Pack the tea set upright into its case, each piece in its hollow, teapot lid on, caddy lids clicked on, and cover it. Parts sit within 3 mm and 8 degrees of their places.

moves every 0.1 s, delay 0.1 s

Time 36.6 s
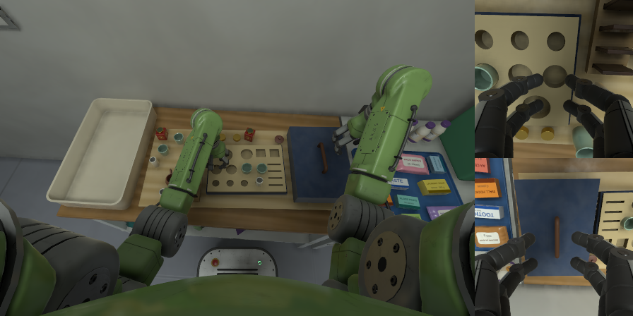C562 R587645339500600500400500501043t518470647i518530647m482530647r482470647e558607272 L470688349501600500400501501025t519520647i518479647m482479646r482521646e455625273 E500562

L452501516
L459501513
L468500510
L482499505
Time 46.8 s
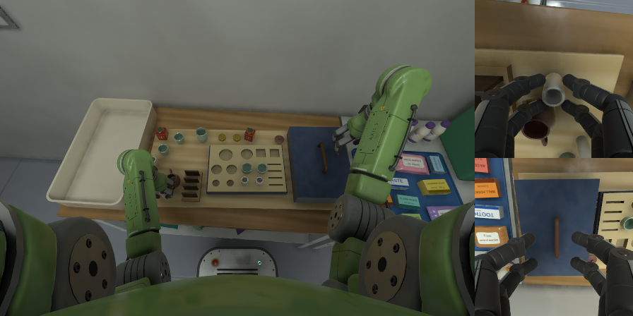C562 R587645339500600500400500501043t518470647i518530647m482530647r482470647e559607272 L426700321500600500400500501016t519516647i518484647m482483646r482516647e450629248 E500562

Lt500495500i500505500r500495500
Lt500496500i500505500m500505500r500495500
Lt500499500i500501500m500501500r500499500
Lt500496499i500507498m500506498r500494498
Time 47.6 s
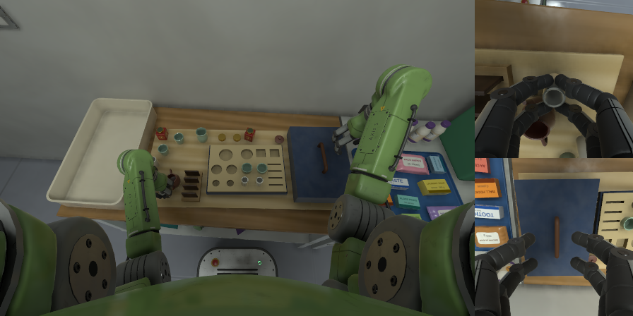C562 R587645339500600500400500501043t518470647i518530647m482530647r482470647e559607272 L426700321500600500400500501000t519508645i518492645m482492645r482508645e450629248 E500562

L500479499
L502466500
L511461506500501500500
L523465512499503499500r500496499
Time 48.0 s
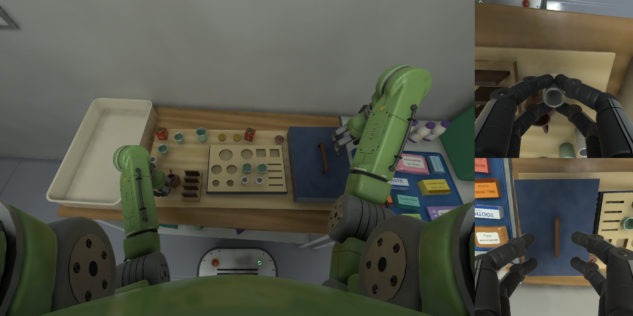C562 R587645339500600500400500501043t518470647i518530647m482530647r482470647e559607272 L427689322500600501400500501000t519508645i518492645m482492645r482508645e450626247 E500562

L539478518499507499500
L551491520500511500500i500504499
L558498515500514500500
L559498508500514499500m500501500r500497499
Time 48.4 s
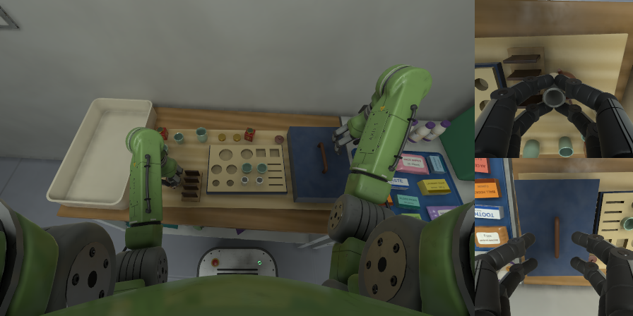C562 R587645339500600500400500501043t518470647i518530647m482530647r482470647e559607272 L444682329499600500401499512000t519508645i518492646m482492645r482508646e450623252 E500562

L558500504500514499500i500503499
L556502504500514499500t499499500
L550508504500510499500i500502499r500498499
L541514503500506498500m500500499
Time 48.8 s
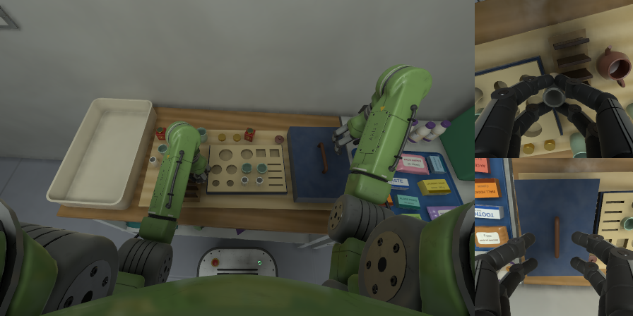C562 R587645339500600500400500501043t518470647i518530647m482530647r482470647e558607272 L470683332499600500405499533000t518508646i518492646m482492645r482508646e452623257 E500562

L525520501t500499500i500501500m500499500r500499500
L509520499t500501500i500501500
L501513498m500499501r500500501
L499504499i500501500
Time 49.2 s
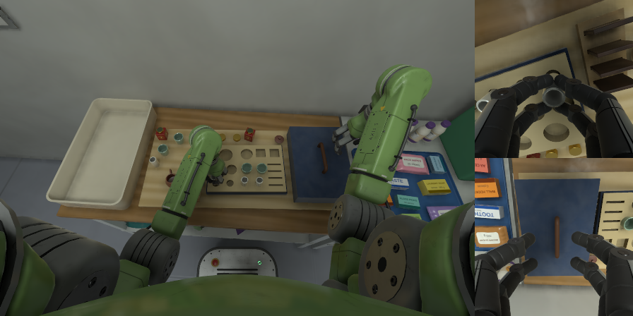C562 R587645339500600500400500501043t518470647i518530647m482530647r482470647e558607271 L477690332500600499406500535001t519508646i518491646m482491645r482509646e453625258 E500562

Li499500500m500499501
hold
L500500499501500500500r500500499
L501500499502500500500
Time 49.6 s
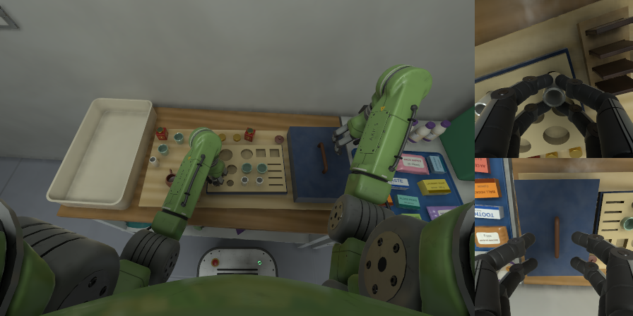C562 R587645339500600500400500501043t518470647i518530647m482530647r482470647e558607272 L477691332501600500406501535002t519509646i518491647m482490646r482510647e453625258 E500562

L501500499503501499500
L500501499r500499500
L499503499t500499500i500502499m500502499r500497499
L499506499i500503499
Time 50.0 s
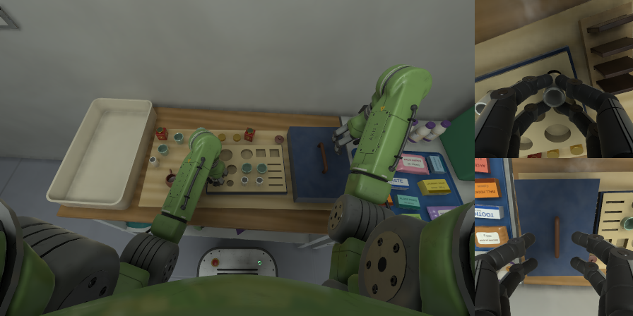C562 R587645339500600500400500501043t518470647i518530647m482530647r482470647e558607272 L477691332502600503407501535002t519509646i518491647m482490646r482510647e452626257 E500562

L500508499
L500511499i500502499
L500511499m500501500r500499500
L500508499t500501500i500501500m500499500
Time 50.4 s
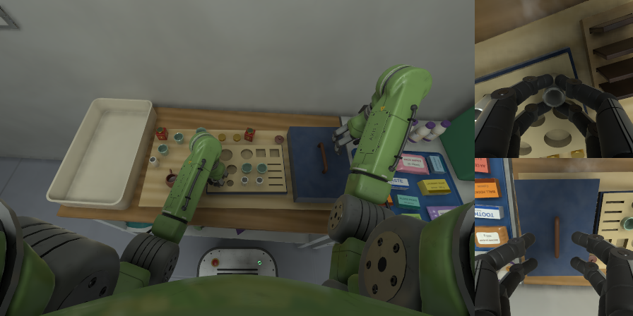C562 R587645339500600500400500501043t518470647i518530647m482530647r482470647e558607272 L477696332502600502406501535001t519508646i518491646m482491646r482509646e452627257 E500562

hold
hold
L499500499
Lm500501500
Lt500502501i500498500m500498501r500502500
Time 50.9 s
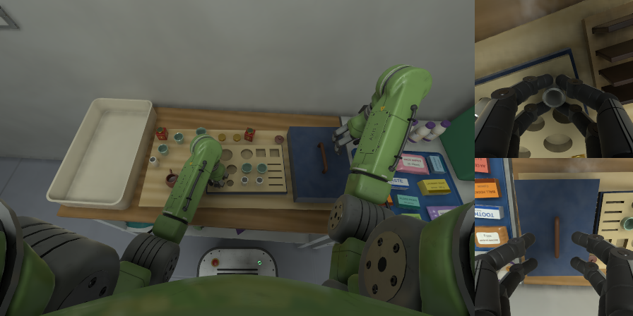C562 R587645339500600500400500501043t518470647i518530647m482530647r482470647e558607272 L477697332502600503407501535002t519509646i518491647m482490646r482509646e452627257 E500562

L500499499t500508501i500492500m500493501r500507500
Lt500511500i500489500m500490500r500511500
L499498499i500489500m500491500r500511500
L499497499t500505500i500493500r500507500
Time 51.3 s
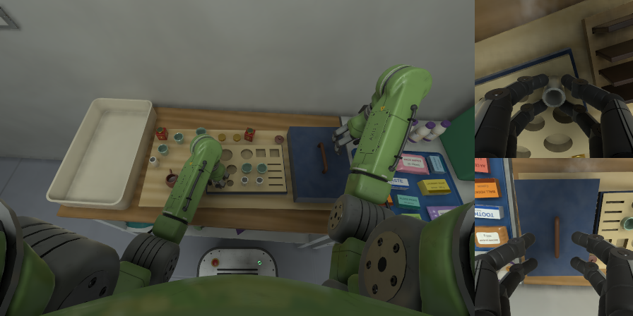C562 R587645339500600500400500501043t518470647i518530647m482530647r482470647e558607272 L477696332502600503407501535021t519519646i518482646m482482646r482518646e452627257 E500562

L499494500r500503500
L499483500i500499500
L495474502
L480476507500501500500
